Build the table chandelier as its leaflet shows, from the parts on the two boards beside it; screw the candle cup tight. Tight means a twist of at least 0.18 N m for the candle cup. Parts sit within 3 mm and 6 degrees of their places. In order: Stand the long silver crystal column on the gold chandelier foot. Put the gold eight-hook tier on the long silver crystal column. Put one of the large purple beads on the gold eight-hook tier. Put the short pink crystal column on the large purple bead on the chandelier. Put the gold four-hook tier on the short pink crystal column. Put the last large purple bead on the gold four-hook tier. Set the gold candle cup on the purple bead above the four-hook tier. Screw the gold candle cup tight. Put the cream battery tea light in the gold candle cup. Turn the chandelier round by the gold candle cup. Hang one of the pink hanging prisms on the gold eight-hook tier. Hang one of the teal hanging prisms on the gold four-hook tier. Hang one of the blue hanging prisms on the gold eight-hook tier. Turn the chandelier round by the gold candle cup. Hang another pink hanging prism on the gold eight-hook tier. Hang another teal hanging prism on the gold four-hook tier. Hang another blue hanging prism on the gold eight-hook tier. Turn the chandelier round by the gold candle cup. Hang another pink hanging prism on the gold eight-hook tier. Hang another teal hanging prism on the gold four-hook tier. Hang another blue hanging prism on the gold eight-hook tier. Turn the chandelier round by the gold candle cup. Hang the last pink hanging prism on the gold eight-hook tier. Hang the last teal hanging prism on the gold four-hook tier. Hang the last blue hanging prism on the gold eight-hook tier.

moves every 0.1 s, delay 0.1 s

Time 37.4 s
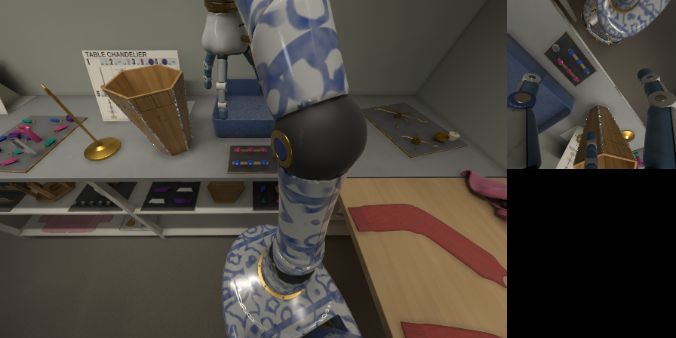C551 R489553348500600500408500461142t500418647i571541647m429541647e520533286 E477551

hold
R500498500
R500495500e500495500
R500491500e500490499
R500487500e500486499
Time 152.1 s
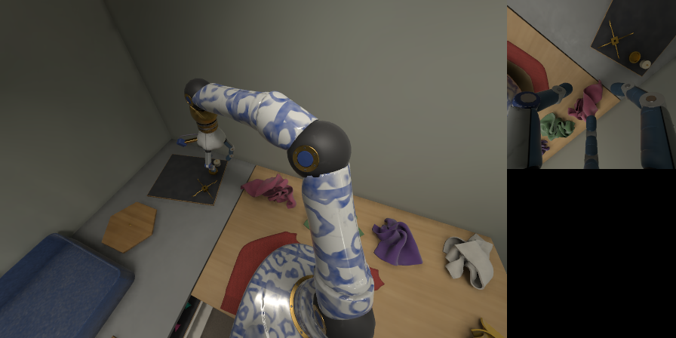C552 R467623352500600499521501598065t500460646i535521647m465520646e529552298 E520552

R475550510501513501500
R475550510501513501500
R476550510501514500500
R476550511501514500500
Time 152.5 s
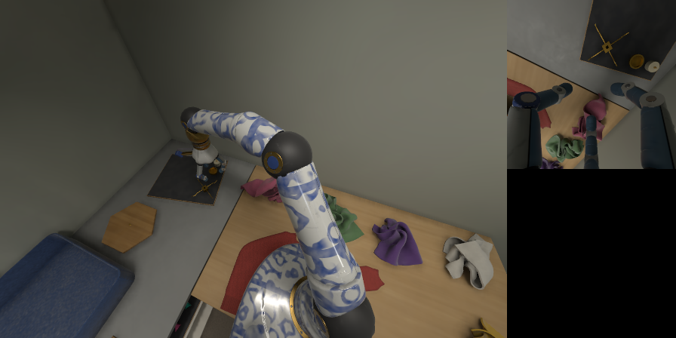C552 R456644356501600499540500592065t500460646i535521647m465520646e518563305 E520552

R476551511501513501500
R476549510501513501500
R477546510501513501500
R481539508501511501500
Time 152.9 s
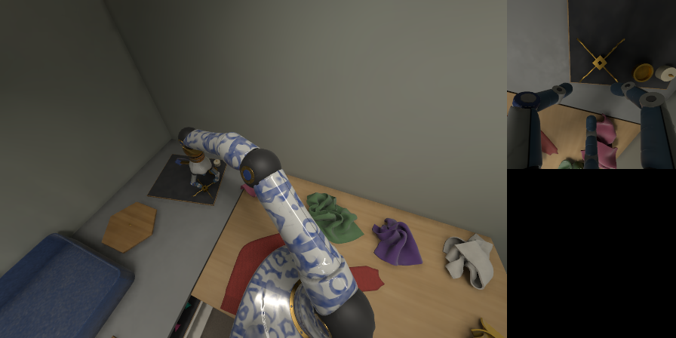C552 R446666361501600499558500582065t500460646i535521647m465520646e507580311 E520552

R486530506501508501500
R491518504501505501500
R495509503
R498503501501501500500
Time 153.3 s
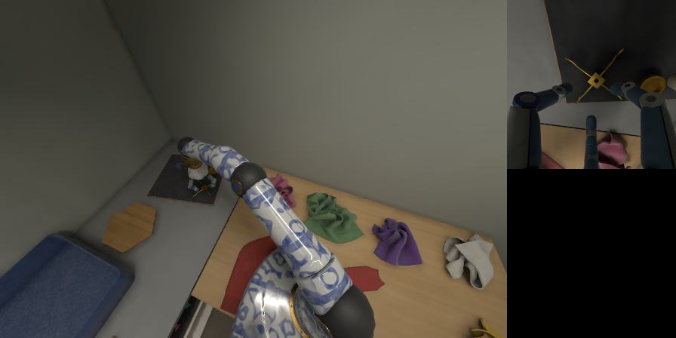C552 R440677363500600499566500575065t500460646i535521647m465520646e500594312 E520552

hold
hold
hold
hold
hold
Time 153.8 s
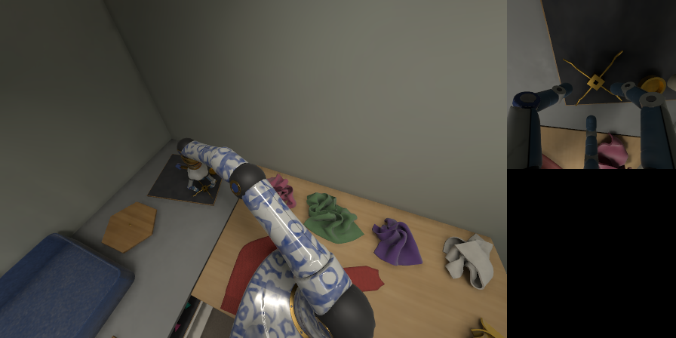C552 R440678363500600500567500574065t500460646i535521647m465520646e499595312 E520552

R499504501
R497510501
R496519501500499500500
R497525501
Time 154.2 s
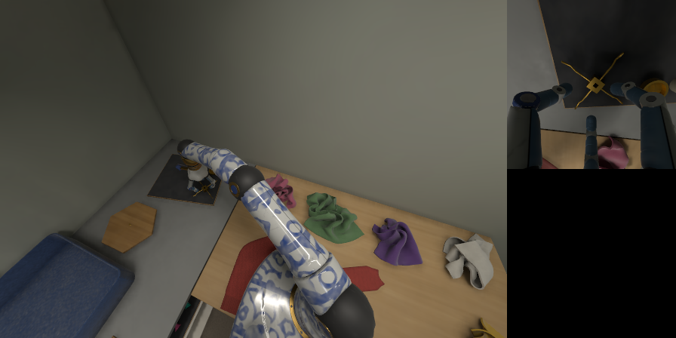C552 R439681364500600500567500575065t500460646i535521647m465520646e498597312 E520552

R498525501
R499520501
R500512500501500501500
R501506500
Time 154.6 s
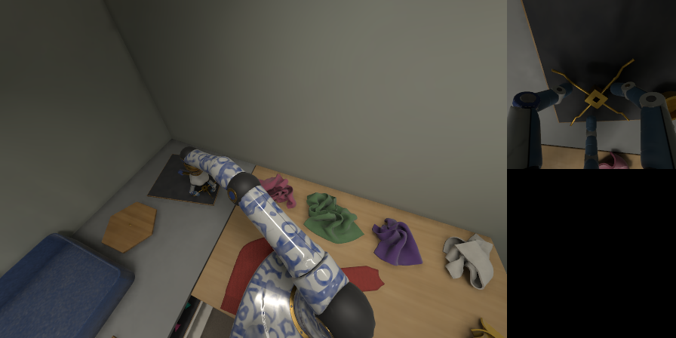C552 R438691364500600500566500575065t500460646i535521647m465520646e496605312 E520552

hold
hold
Rt500502500i498498500m502499500
Rt500507500i493496500m507496500
Rt500511500i490494500m510494500
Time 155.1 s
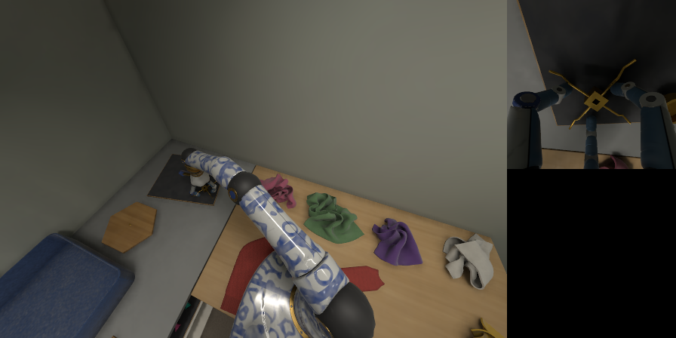C552 R438692364500600500566500575065t500460646i535520647m465520646e497605312 E520552

Rt500511500i490494500m510494500
Rt500511500i490494500m510494500
Rt500511501i489494500m510494500
Rt500511501i489494500m511494500
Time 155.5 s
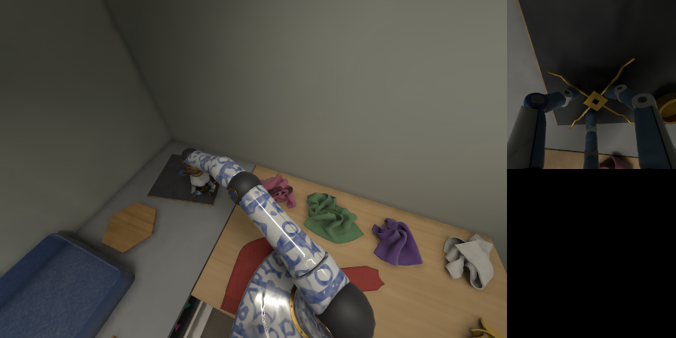C552 R438692364500600500566500575040t500472646i524514647m476514647e497605312 E520552

Rt500506500i495497500m505498500
Rt500502498i496497497m503498498
R500501500t500505496i491494494m508496495
Rt500507495i489493493m510494494
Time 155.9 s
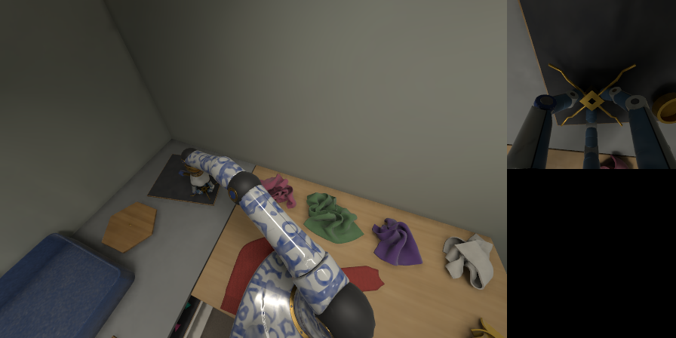C552 R438692364500600500566500575028t500478648i520512648m481511648e497605312 E520552

R500499499i490494495m509495495
R500495499
R501489499m509496496e504493503
R503479497
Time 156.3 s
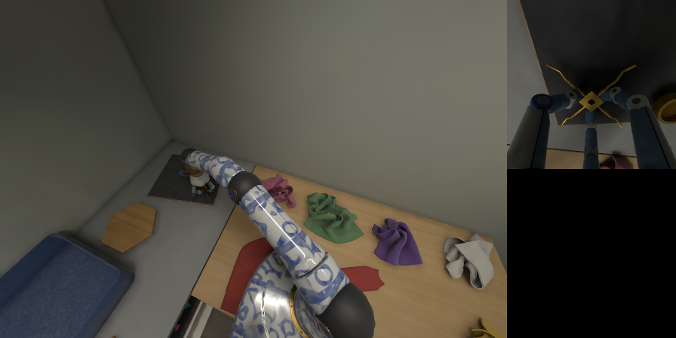C552 R438691364500600501566500575027t500478646i519511646m482510646e497604312 E520552

R506467495
R512458488
R517452481
R520450478
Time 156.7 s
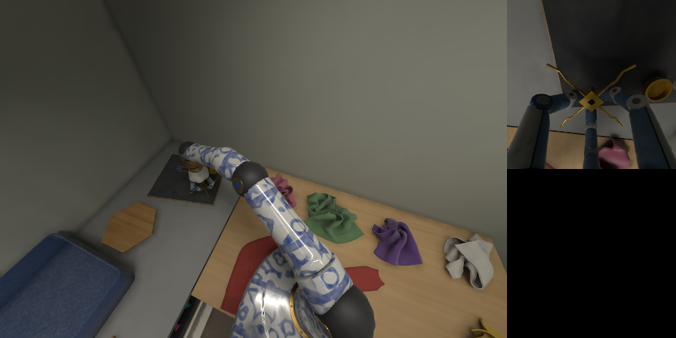C552 R441678361499600501566500575027t500478646i519511646m482510646e502590312 E520552

R521450478
R521450478
R521449478
R521450477
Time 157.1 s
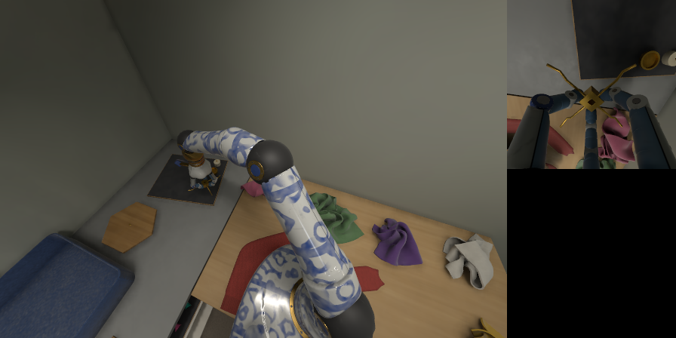C552 R450657352499600502566499575027t500478646i519511646m482510646e512567305 E520552

R521450478e524468479
R521450477
R521450478
R520450478
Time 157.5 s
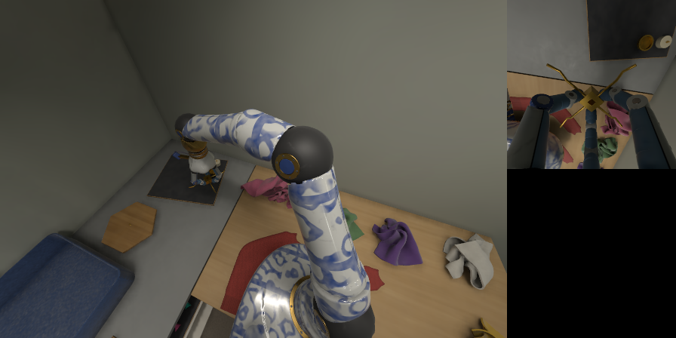C552 R459635342499600502566499575027t500478646i519511646m482510646e523551294 E520552

R520450478
R519453479
R517459481
R511471487t500506498i491493496
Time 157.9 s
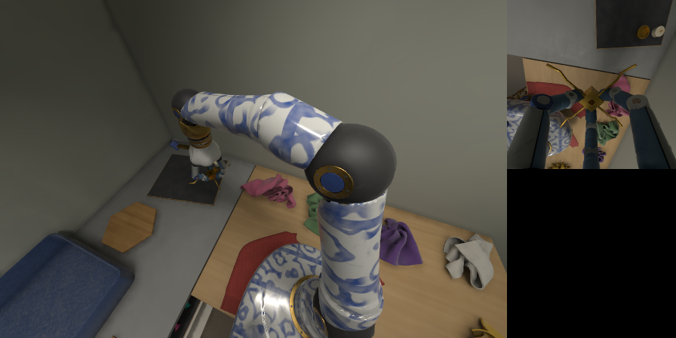C552 R468614333499600502566499575027t500478646i519511646m482510646e531541281 E520552

R506484494
R502493498
hold
R500500500499500500500
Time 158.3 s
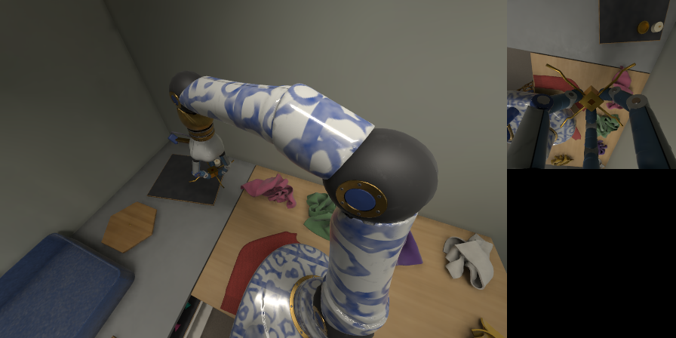C552 R471606329500600501566500575027t500478646i519510646m482510646e534538276 E520552

R500500500
hold
B494500504
B484501511
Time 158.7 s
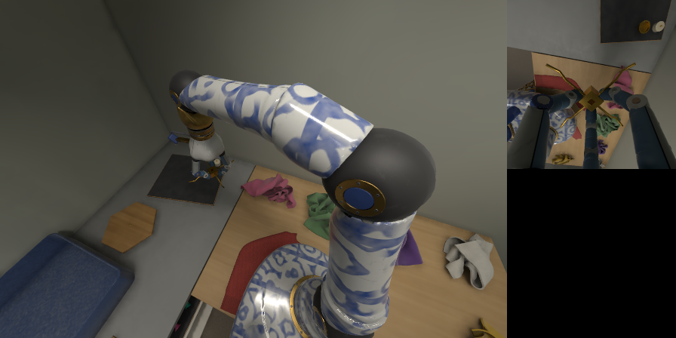C552 R471606329500600500566500575027t500478646i519510646m482510646e534538276 E520552

B473502519
B462503527
B453503533
B446503538
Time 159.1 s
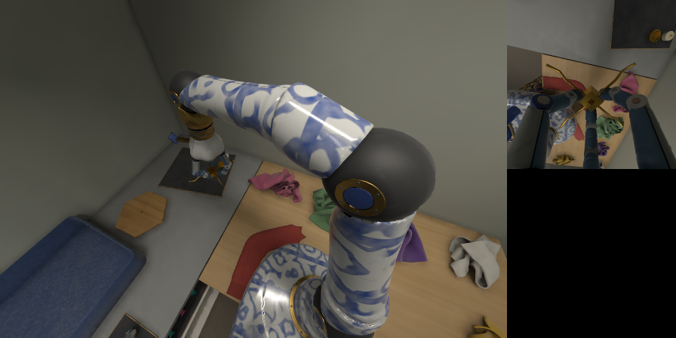C552 R471606329500600500566500575027t500478646i519510646m482510646e534538276 E520552

Rt500507497i490495495m508495496 B440503542
B436503544
B435503545
B436503545
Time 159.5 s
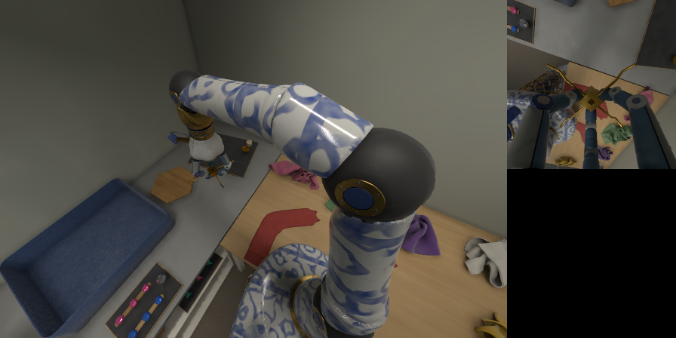C552 R471606329500600500566500575027t500478646i519510646m482509646e534538277 E520552

B438503543
B443503539
B452503534
B461502528
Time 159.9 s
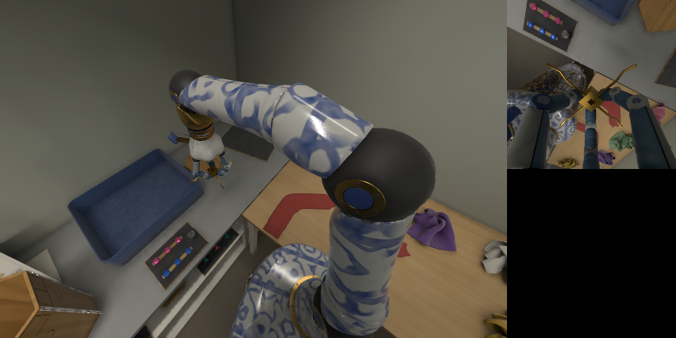C552 R471606329500600500566500575027t500478646i519511646m482509646e534538277 E520552

B470502520
B481502512
B493501505
B498501503
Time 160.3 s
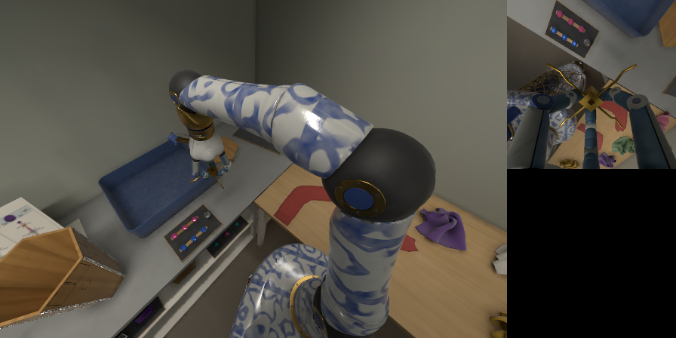C552 R471606329500600500566500575027t500478646i519510646m482509646e534538277 E520552

B497503503
Ri491494496m508496496 B494506506
B492509509
B489511511
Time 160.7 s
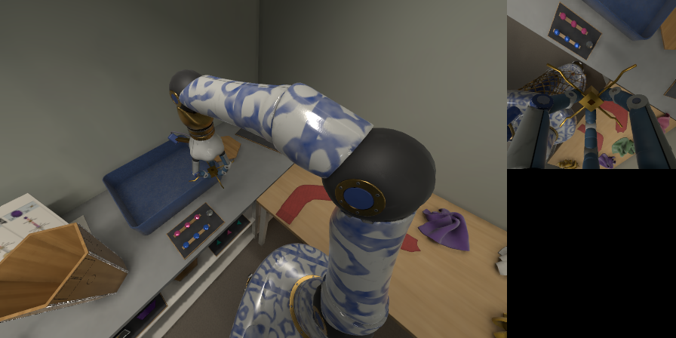C552 R471606329500600500566500575027t500478646i519510646m482509646e534538277 E520552

B487513513
B485516515
B482518518
B480519520
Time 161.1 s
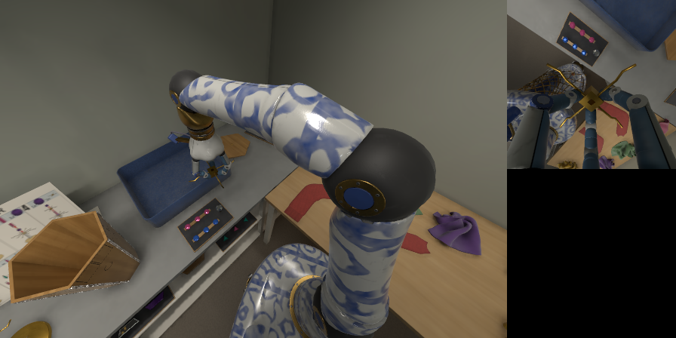C552 R471606329500600500566500575027t500478646i519510646m482509646e533538277 E520552

B478521522
B476523524
B474525525
B473526526
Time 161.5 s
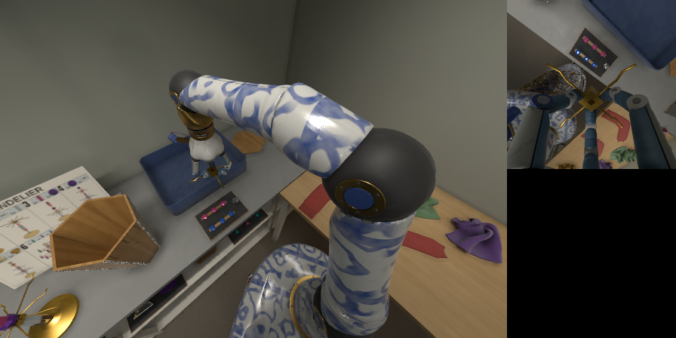C552 R471606329500600500566500575027t500478646i519510646m482509646e534538276 E520552

B472527528
B471528529
B469529530
B468530531
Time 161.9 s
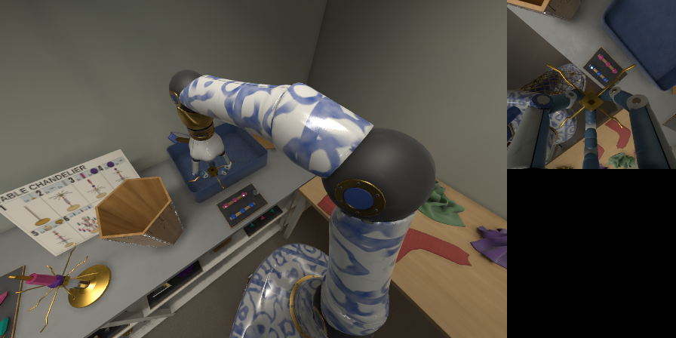C552 R471606329500600500566500575027t500478646i519510646m482509646e534538276 E520552

B468531531
B468531532
B468531532
B468531532
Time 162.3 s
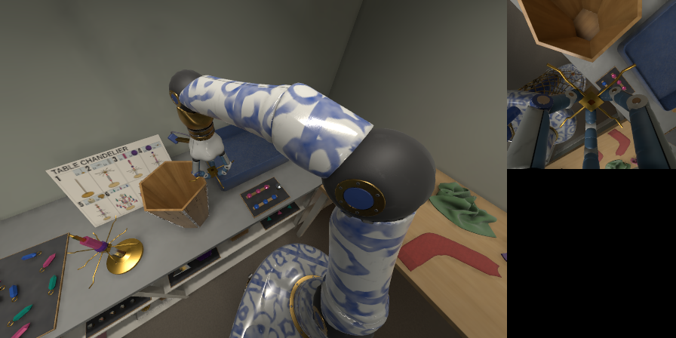C552 R471606329500600500566500575027t500478646i519510646m482509646e534538276 E520552

B468530531
B468530531
B469529530
B470528529
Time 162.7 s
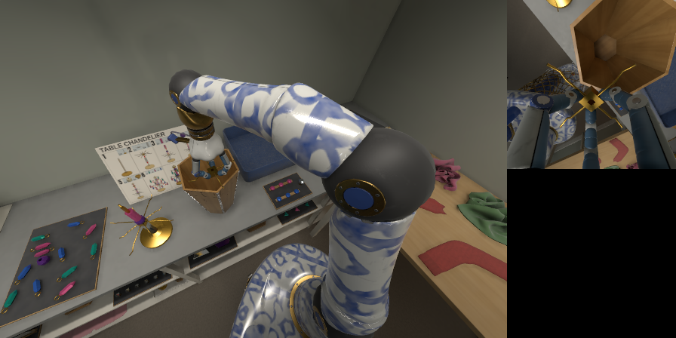C552 R471606329500600500566500575027t500478646i519510646m482509645e534538277 E520552

Ri492493496 B472527528
B473527527
B474526526
B475524524
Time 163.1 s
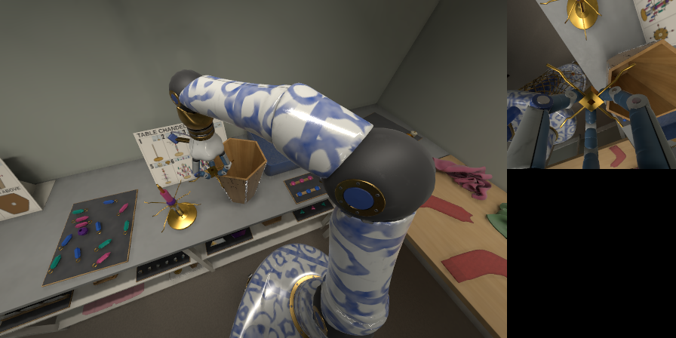C552 R471606329500600500566500575027t500478646i519510646m482509645e534538276 E520552

B477522523
B479520521
B481518519
B484516516
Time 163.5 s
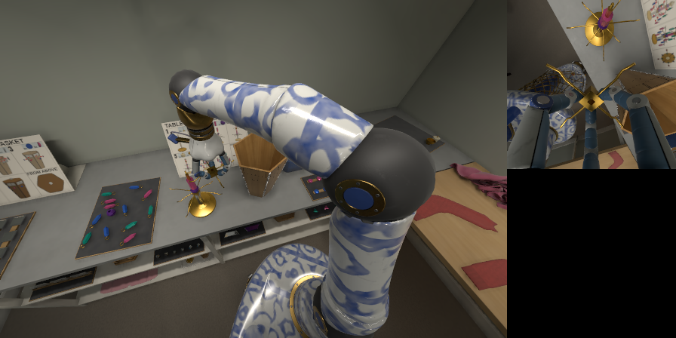C552 R471606329500600500566500575027t500478646i519510646m482509645e534538277 E520552

B486514514
B488512512
B490509510
B493507507
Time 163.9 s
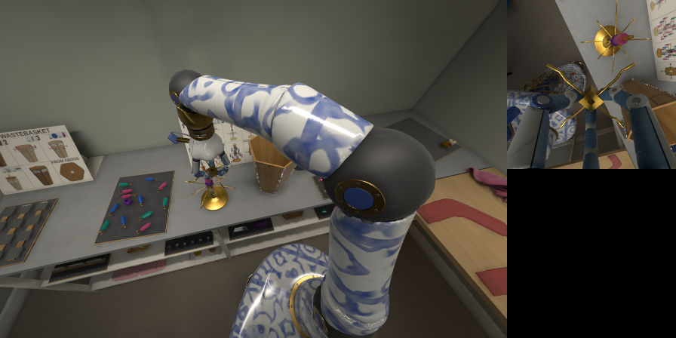C552 R471606329500600500566500575027t500478646i519510646m482509645e534538277 E520552

B496505504
hold
Ri491494495m507497497 B499502502
B499506505
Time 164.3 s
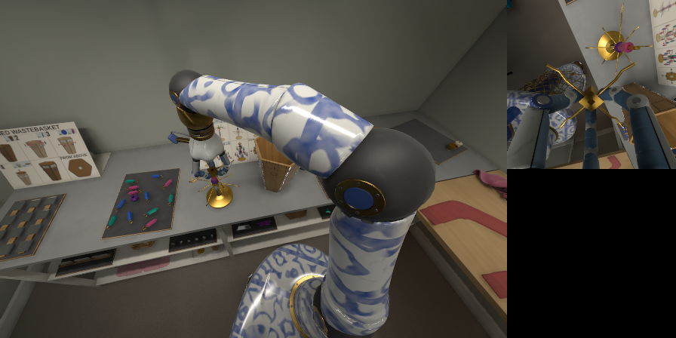C552 R471606329500600500566500575027t500478646i519510646m482509645e534538276 E520552

B499512508
B500517512
B499521516
B498526519
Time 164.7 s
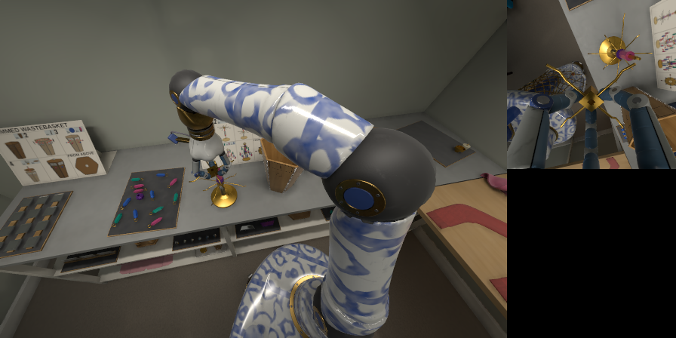C552 R471606329500600500566500575027t500478646i519510646m482509645e534538277 E520552

B498530522
B498534525
B498538527
B497542529
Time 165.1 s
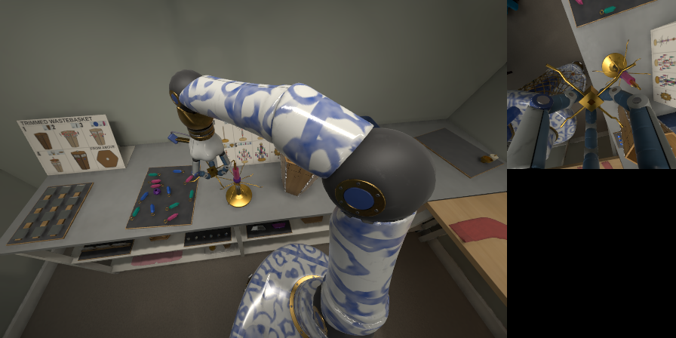C552 R471606329500600500566500575027t500478646i519510646m482509645e534538276 E520552

Ri490495496m507496497 B497543531
B497545533
B497546533
B496547533
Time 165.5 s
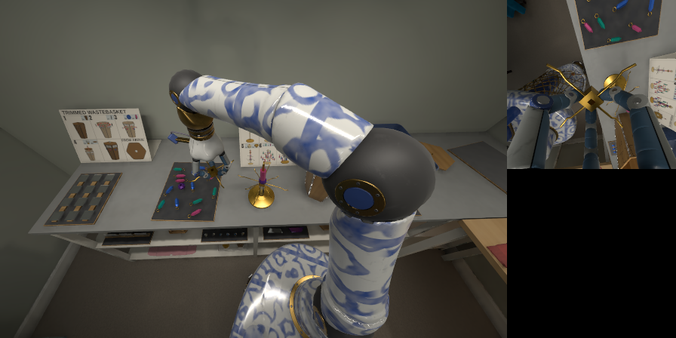C552 R471606329500600500566500575027t500478646i519510646m482509645e534538277 E520552

B496546534
B497546533
B497544532
B497542530
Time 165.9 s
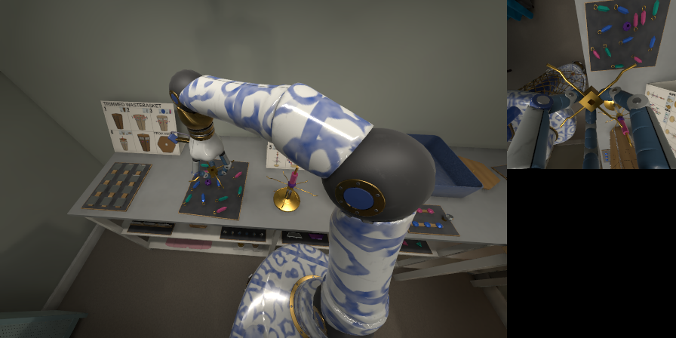C552 R471606329500600500566500575027t500478646i519510646m482509645e534538277 E520552

B497540529
B498536526
B498533523
B498529521
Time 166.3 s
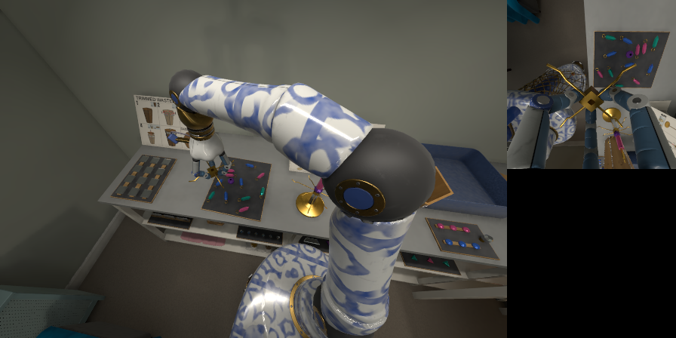C552 R471606329500600500566500575027t500478646i519510646m482509645e534538276 E520552

B498524518
B499519514
B500515511
B500510507
